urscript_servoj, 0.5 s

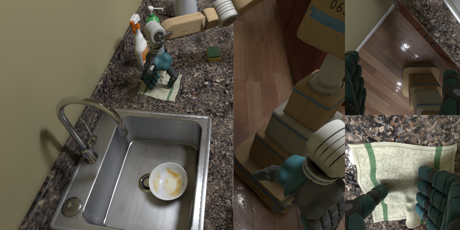R joints 34 36 58 -148 95 -133, 580 -493 899, 1 -1 -100, 57 -82 1, 57, tips 0 -43 180, 43 40 183, 14 40 183, -14 40 183, -43 40 183. L joints 53 15 64 18 -115 99, 652 242 1037, 0 0 -100, 0 -100 0, 156, tips 0 97 180, 43 -93 183, 14 -93 183, -14 -93 183, -43 -93 183. Torso joints 629. Camera 974 258 1650, -32 -56 -77, -81 58 -8
servoj([0.6000, 0.6241, 1.0130, -2.5858, 1.6614, -2.3211]) # right
rq_move(162) # right
set_thumb([0.000, -0.043, 0.180]) # right
set_index([0.043, 0.040, 0.183]) # right
set_middle([0.014, 0.040, 0.183]) # right
set_ring([-0.014, 0.040, 0.183]) # right
set_little([-0.043, 0.040, 0.183]) # right
servoj([0.9245, 0.2654, 1.1130, 0.3071, -2.0025, 1.7346]) # left
rq_move(0) # left
set_thumb([0.000, 0.097, 0.180]) # left
set_index([0.043, -0.093, 0.183]) # left
set_middle([0.014, -0.093, 0.183]) # left
set_ring([-0.014, -0.093, 0.183]) # left
set_little([-0.043, -0.093, 0.183]) # left
set_torso([0.629])

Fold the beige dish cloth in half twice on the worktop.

servoj([0.5946, 0.6197, 1.0195, -2.5908, 1.6592, -2.3170]) # right
rq_move(170) # right
set_thumb([0.000, -0.038, 0.180]) # right
set_index([0.043, 0.038, 0.183]) # right
set_middle([0.014, 0.038, 0.183]) # right
set_ring([-0.014, 0.038, 0.183]) # right
set_little([-0.043, 0.038, 0.183]) # right
